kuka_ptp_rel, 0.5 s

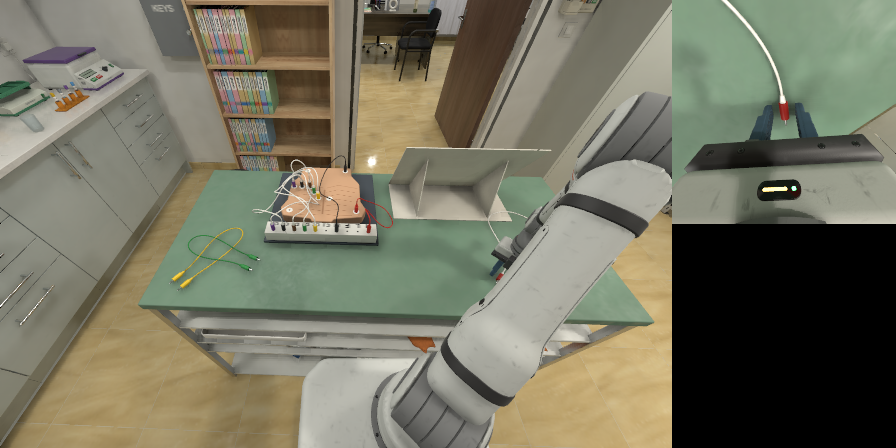R joints 44 35 113 0 33 2, 404 -336 14, -2 2 -100, -72 -69 0, 32. Torso joints 541. Base. Head 0 48. Camera 3 150 690, 67 0 -74, 0 -100 0

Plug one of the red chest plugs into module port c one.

PTP_REL {A1 -0.43, A2 2.20, A3 -7.52, A4 -1.00, A5 14.68, A6 -0.28}
